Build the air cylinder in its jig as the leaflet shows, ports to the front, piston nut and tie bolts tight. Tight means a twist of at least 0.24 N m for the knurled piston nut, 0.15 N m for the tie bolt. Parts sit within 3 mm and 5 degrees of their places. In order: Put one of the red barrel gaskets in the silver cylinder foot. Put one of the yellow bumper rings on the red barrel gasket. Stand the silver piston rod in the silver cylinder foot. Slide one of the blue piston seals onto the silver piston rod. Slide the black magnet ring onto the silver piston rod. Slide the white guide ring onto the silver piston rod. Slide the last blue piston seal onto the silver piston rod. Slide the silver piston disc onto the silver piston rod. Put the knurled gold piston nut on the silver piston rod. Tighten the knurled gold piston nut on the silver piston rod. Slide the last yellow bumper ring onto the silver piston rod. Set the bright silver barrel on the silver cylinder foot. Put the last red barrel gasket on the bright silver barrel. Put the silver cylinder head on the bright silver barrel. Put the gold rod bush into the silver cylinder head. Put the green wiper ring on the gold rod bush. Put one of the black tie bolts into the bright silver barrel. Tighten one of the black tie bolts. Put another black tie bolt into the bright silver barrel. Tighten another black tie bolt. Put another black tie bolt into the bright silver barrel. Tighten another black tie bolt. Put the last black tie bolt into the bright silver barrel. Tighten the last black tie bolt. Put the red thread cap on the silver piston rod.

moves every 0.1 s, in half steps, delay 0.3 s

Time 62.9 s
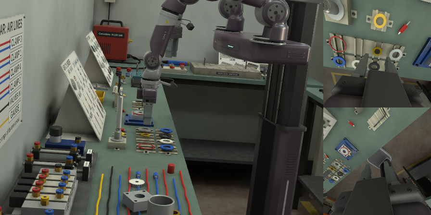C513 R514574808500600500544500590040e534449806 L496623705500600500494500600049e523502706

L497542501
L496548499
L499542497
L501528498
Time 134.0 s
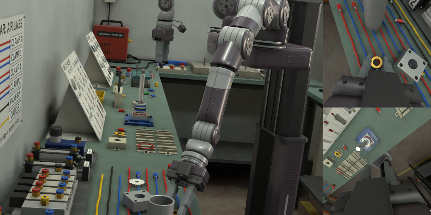C513 R504574767500600500543500590040e524449765 L517636539468573440412500547032e553534605

L499468516500502500500
L497438534500504500500
L489436560500508500500
L482448584500512500500
L480454598500514500500
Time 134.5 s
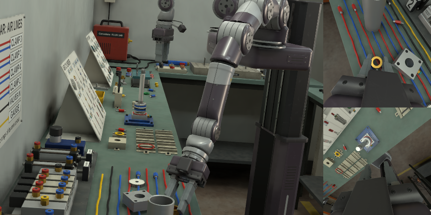C513 R504574766500600500543500590040e524449765 L517632541467573440412500548032e552531605

L480458602500516500500
L479462604500518500500
L476462604502520501500
L476466604502520501500
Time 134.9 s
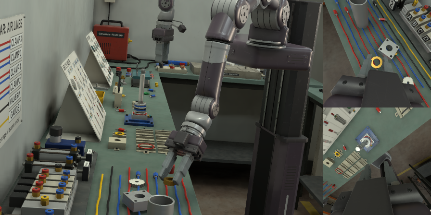C513 R504574767500600500543500590040e524449765 L513620559462573443417500555032e547513608

L478470605500520500500
L477470607500522500500
L475468606502526501500
L476468604502526501500
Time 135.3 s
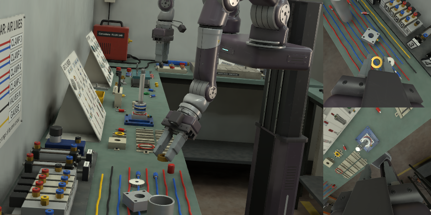C513 R504574767500600500543500590040e524449765 L508612585454573450427501568032e540501620

L477468603500526500500
L477466603500528500500
L476464604502530501500
L474462608501532503500
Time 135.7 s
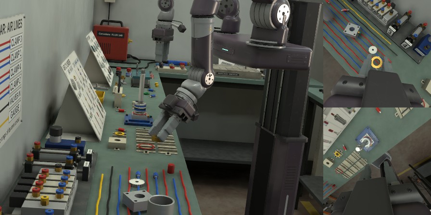C513 R504574767500600500543500590040e524449765 L502605608446573459440501580032e534493631

L474464610502532501500
L474464608500532500500
L473464605500532500500
L474466603502532501500
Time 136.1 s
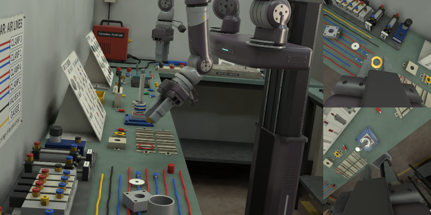C513 R504574767500600500543500590040e524449765 L496597631438573472460500592032e530486646

L476466604502532501500
L478466605502534501500
L479466604502534501500
L479464604500532500500
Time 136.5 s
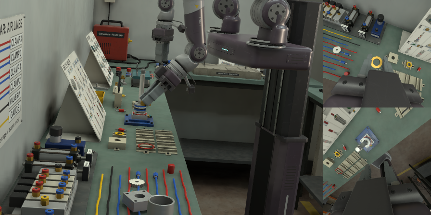C513 R504574767500600500543500590040e524449765 L491591651433573485479501598032e529480657

L478462605500530500500
L478462605503530499500
L478462605503530499500
L479464604502528501500
